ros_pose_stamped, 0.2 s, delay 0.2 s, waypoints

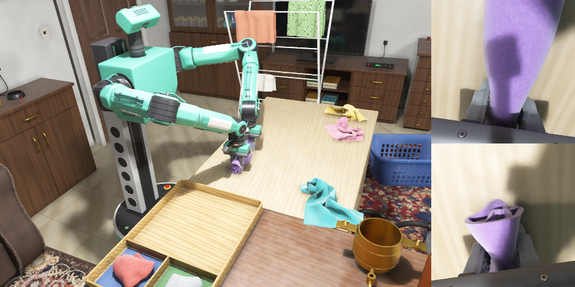R 586 -75 794, 0 0 -100, -100 -10 0, 28. L 570 100 794, 0 0 -100, -99 -11 0, 31. Base. Camera 1141 -1219 1668, -43 75 -51, 88 46 -7
right_pose: {position: {x: 0.5857, y: -0.0751, z: 0.7940}, orientation: {x: 0.741, y: -0.671, z: -0.003, w: 0.000}}
right_gripper: {position: 0.0282}
left_pose: {position: {x: 0.5702, y: 0.1004, z: 0.7941}, orientation: {x: 0.744, y: -0.668, z: 0.001, w: 0.002}}
left_gripper: {position: 0.0307}
base: {forward: 0.0000, left: 0.0000, turn_left: 0.000}

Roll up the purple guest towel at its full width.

right_pose: {position: {x: 0.5865, y: -0.0758, z: 0.7933}, orientation: {x: 0.742, y: -0.671, z: 0.001, w: 0.002}}
right_gripper: {position: 0.0256}
left_pose: {position: {x: 0.5701, y: 0.1013, z: 0.7933}, orientation: {x: 0.741, y: -0.671, z: 0.000, w: -0.001}}
left_gripper: {position: 0.0247}
base: {forward: -0.0004, left: 0.0000, turn_left: 0.000}
